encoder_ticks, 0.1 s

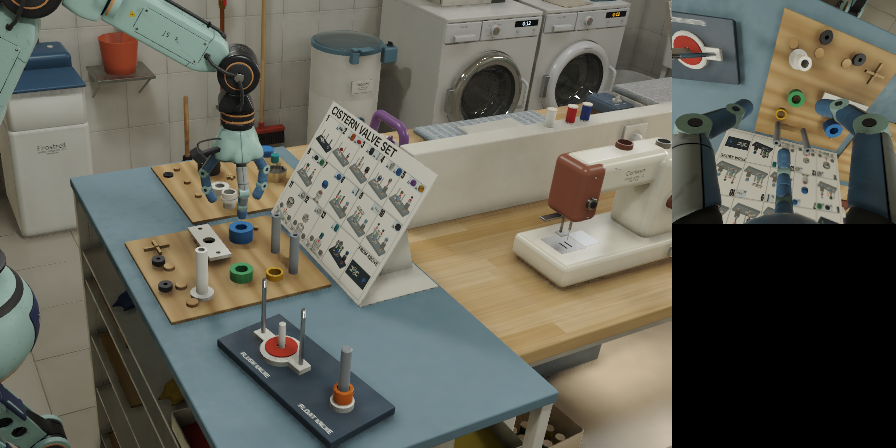R joints 16 15 99 2 60 -97, 453 -130 214, 0 0 -100, 17 99 0, 79, tips 0 -47 146, 41 24 146, -41 24 146. Torso joints 300. Base. Camera -4 -1385 902, 41 77 -48, 90 -44 6
2233,2219,3176,2070,2730,941,79,0,-47,146,41,24,146,-41,24,146,300,0,0,2048

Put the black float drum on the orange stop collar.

2234,2218,3177,2071,2730,939,80,0,-48,146,41,24,146,-42,24,146,300,-2,31,2049
